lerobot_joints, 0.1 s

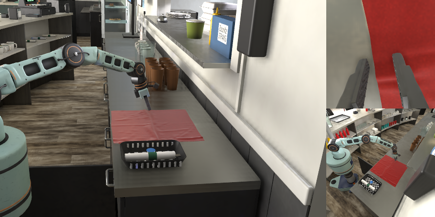R joints -2 75 -24 39 14 52 35, 846 -131 11, 26 -22 -94, -69 -72 -2, 30. Torso joints 210. Camera -525 -1164 642, 77 53 -34, 58 -81 4
{"j1.pos": -1.6, "j2.pos": 74.8, "j3.pos": -24.2, "j4.pos": 39.3, "j5.pos": 14.0, "j6.pos": 51.8, "j7.pos": 35.1, "grip.pos": 37, "t1.pos": 209.7}

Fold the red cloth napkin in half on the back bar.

{"j1.pos": -1.3, "j2.pos": 75.7, "j3.pos": -23.7, "j4.pos": 39.4, "j5.pos": 14.3, "j6.pos": 50.6, "j7.pos": 35.0, "grip.pos": 37, "t1.pos": 209.7}
